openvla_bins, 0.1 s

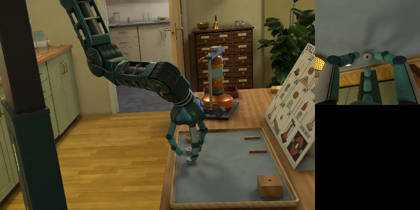R 93 130 1022, 9 95 30, -75 26 -60, 43, tips 0 -30 152, 25 15 152, -26 15 152. Base. Camera 484, -9 -95 -30

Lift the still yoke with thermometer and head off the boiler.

128 122 128 128 129 128 88 128 125 128 131 130 128 125 130 128 128 128 128
